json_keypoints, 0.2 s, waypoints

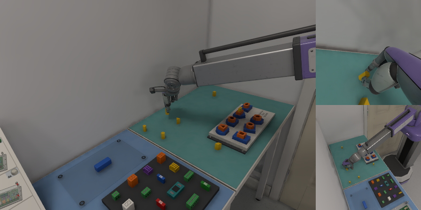R 839 94 802, 0 0 -100, 77 -64 0, 0, tips 15 37 121, 16 63 122, 7 32 71, -8 29 65, -17 31 56. Base. Camera 280 704 1272, 63 -62 -47, -72 -69 -6
{"arm": {"points": [838.7, 94.3, 921.5, 831.0, 100.7, 801.5, 846.3, 87.9, 801.5], "thumb": [15.0, 37.4, 121.1], "index": [16.2, 62.9, 122.4], "middle": [7.0, 31.7, 70.9], "ring": [-8.1, 28.6, 64.5], "little": [-17.0, 30.7, 56.0]}, "base": [0.0, 0.0, 0.000]}

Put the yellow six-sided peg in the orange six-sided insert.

{"arm": {"points": [820.7, 84.2, 943.7, 813.4, 91.2, 823.7, 827.6, 77.2, 823.7], "thumb": [16.3, 48.7, 116.9], "index": [17.7, 50.9, 119.4], "middle": [6.9, 31.7, 70.4], "ring": [-8.2, 28.6, 62.9], "little": [-16.5, 30.8, 57.1]}, "base": [0.0, -0.2, 0.000]}
